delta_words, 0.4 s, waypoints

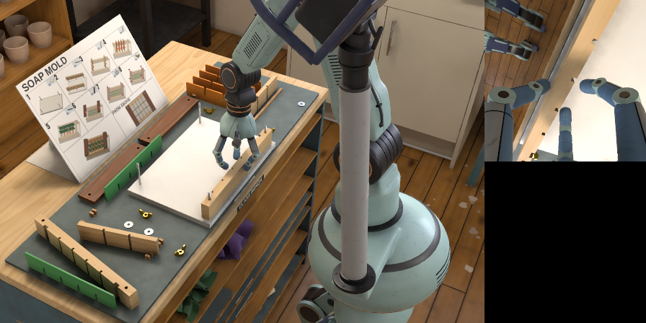R -2 1088 1233, -3 99 -12, -85 4 53, 44, tips 0 -31 147, 26 15 146, -25 15 146. Base. Camera 1168, 1 66 75, 100 -1 0

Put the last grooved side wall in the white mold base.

R left 30 up 33 near 26 cw 9 tipright 1t500500500i500500500m500500500
